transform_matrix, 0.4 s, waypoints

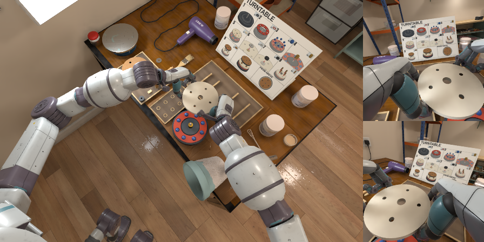R 866 -110 854, 12 41 -90, 99 -14 7, 46, tips 19 14 153, 21 106 154, 9 54 91. L 887 29 853, 1 -43 -90, -99 14 -7, 38, tips 20 -17 153, 21 -98 155, 8 -54 90. Base. Camera 481 -184 1695, 29 18 -94, 51 -86 -1
right matrix: 0.095 0.988 0.120 0.866 0.902 -0.136 0.409 -0.110 0.421 0.070 -0.904 0.854; gripper: 0.046; thumb: 0.019 0.014 0.153; index: 0.021 0.106 0.154; middle: 0.009 0.054 0.091
left matrix: -0.156 -0.988 0.007 0.887 -0.893 0.138 -0.429 0.029 0.423 -0.073 -0.903 0.853; gripper: 0.038; thumb: 0.020 -0.017 0.153; index: 0.021 -0.098 0.155; middle: 0.008 -0.054 0.090
base: 0.000 0.000 0.000

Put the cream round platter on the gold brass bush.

right matrix: 0.088 0.990 0.112 0.821 0.903 -0.127 0.410 -0.113 0.420 0.065 -0.905 0.854; gripper: 0.043; thumb: 0.022 0.017 0.153; index: 0.022 0.105 0.154
left matrix: -0.150 -0.989 0.003 0.833 -0.893 0.135 -0.430 0.021 0.424 -0.067 -0.903 0.853; gripper: 0.035; thumb: 0.022 -0.018 0.153; index: 0.021 -0.096 0.154; middle: 0.008 -0.054 0.091
